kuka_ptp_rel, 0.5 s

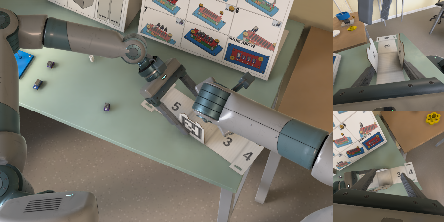R joints 109 20 -95 117 -98 79 -56, 568 18 139, 40 13 -91, -35 -89 -29, 94. L joints 90 53 -105 110 128 -37 122, 560 100 17, 0 -79 -62, -100 0 0, 91. Torso joints 556. Base. Camera 53 -283 1284, 33 32 -89, 62 -79 -5

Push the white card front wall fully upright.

R: PTP_REL {A1 -4.09, A2 9.58, A3 3.85, A4 -1.11, A5 8.15, A6 -4.43, A7 1.34}
R: GRIP(84.8)
L: GRIP(88.3)
